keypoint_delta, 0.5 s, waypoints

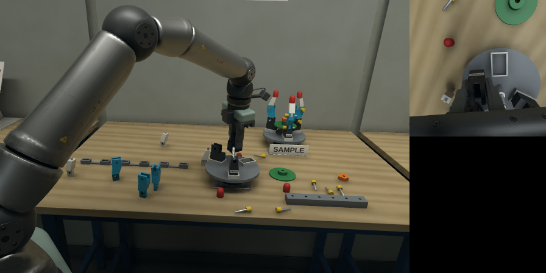R 104 358 862, 0 99 11, 47 10 -88, 23. Base. Camera 465, 1 37 93, 100 -3 0

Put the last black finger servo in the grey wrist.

R535512473514501483492497523
